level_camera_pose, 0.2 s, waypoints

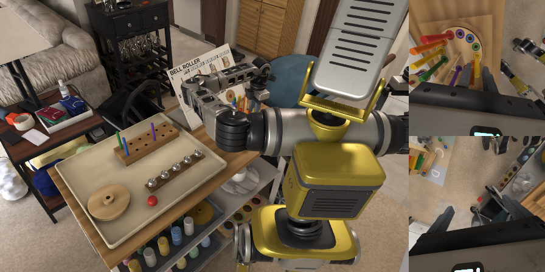R 664 564 761, 0 100 0, -100 0 3, 110. L 217 708 946, 0 100 0, 40 0 -92, 25. Base. Camera 858, 0 67 74, 100 0 0
R666641440500600500400500503110 L554677487500600500540500408025 B500500500

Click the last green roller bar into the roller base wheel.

L554672487500600500540500408025
